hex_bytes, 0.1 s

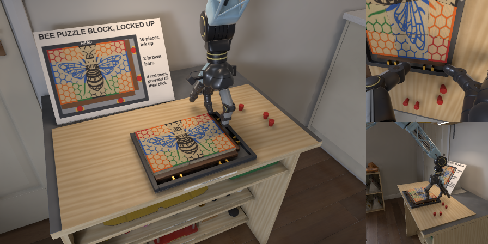R 116 536 728, 7 98 -16, -39 17 90, 70, tips 0 -47 174, 30 124 157, 0 46 177, -30 125 157. Camera 591, 1 62 79, 100 -1 0

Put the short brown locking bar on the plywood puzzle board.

7FE7AE8098008008008A8800800800800800800800800800800800800
